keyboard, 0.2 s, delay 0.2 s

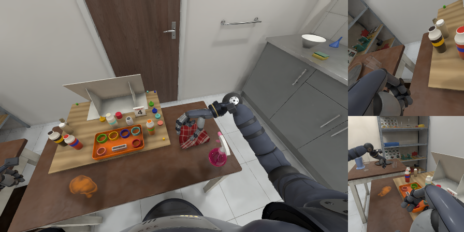R 48 450 275, -42 72 -56, -90 -22 39, 43, tips 15 18 125, 24 76 126, 6 76 126, -10 40 66, -21 39 60. L -604 549 117, 0 100 0, 81 0 -59, 0, tips 15 -58 114, 21 -46 117, 5 -50 113, -10 -40 66, -22 -39 59. Base. Camera 701, 0 77 64, 100 0 0

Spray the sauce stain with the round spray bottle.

R> d40 r9 s4 k7 e9 j3 z19 thumb 0 -4 0 index 0 3 0 middle 0 3 0 L> z62
